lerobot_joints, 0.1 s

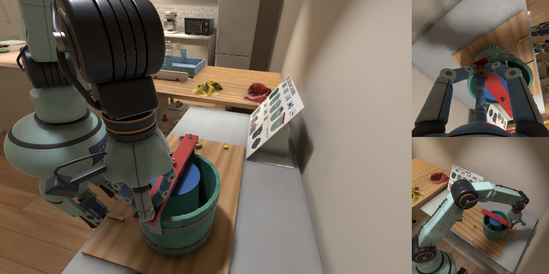R joints 44 31 82 6 61 -155, 398 -391 1017, 0 -1 -100, -32 95 -1, 12, tips 0 -13 146, 15 7 146, -11 7 146. Torso joints 280. Base. Camera 496 -586 1295, -3 83 -56, 100 6 4
{"j1.pos": 44.2, "j2.pos": 31.1, "j3.pos": 82.5, "j4.pos": 5.8, "j5.pos": 60.8, "j6.pos": -155.2, "grip.pos": 9, "thumb_x.pos": 0.0, "thumb_y.pos": -13.1, "thumb_z.pos": 146.0, "index_x.pos": 14.9, "index_y.pos": 7.5, "index_z.pos": 146.3, "middle_x.pos": -10.8, "middle_y.pos": 7.2, "middle_z.pos": 145.9, "t1.pos": 280.0, "forward.pos": 0.0, "left.pos": 0.0, "turn_left.pos": 0.0}

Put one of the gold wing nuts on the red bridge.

{"j1.pos": 44.5, "j2.pos": 31.6, "j3.pos": 82.0, "j4.pos": 6.2, "j5.pos": 61.3, "j6.pos": -127.6, "grip.pos": 0, "thumb_x.pos": -1.0, "thumb_y.pos": -9.4, "thumb_z.pos": 144.6, "index_x.pos": 5.6, "index_y.pos": 4.0, "index_z.pos": 142.3, "middle_x.pos": -6.0, "middle_y.pos": 4.2, "middle_z.pos": 143.3, "t1.pos": 279.9, "forward.pos": -0.2, "left.pos": -0.2, "turn_left.pos": 0.0}
